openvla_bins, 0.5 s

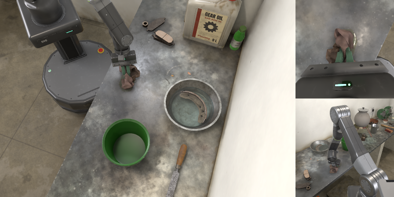R -101 -109 1156, 9 77 63, -99 16 -4, 8. Camera 1738, -3 -42 -91

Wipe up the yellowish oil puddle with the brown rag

126 107 138 128 128 128 17
